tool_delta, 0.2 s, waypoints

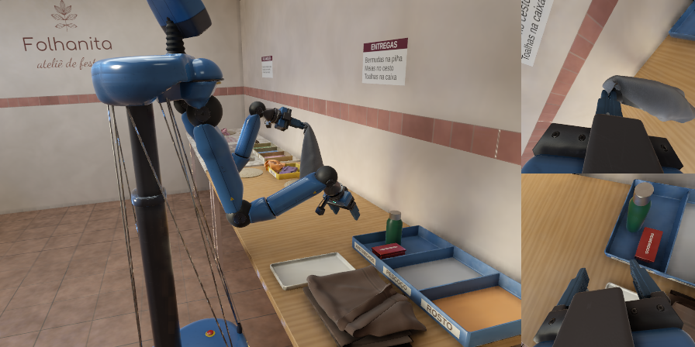R 304 538 1297, 42 78 45, 72 1 -69, 77. L 181 264 1690, 90 38 21, -24 84 -48, 2. Base. Camera 720, -1 28 96, 100 4 0

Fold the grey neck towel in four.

R501464489504508495497 L507504498497498470498 B500500500
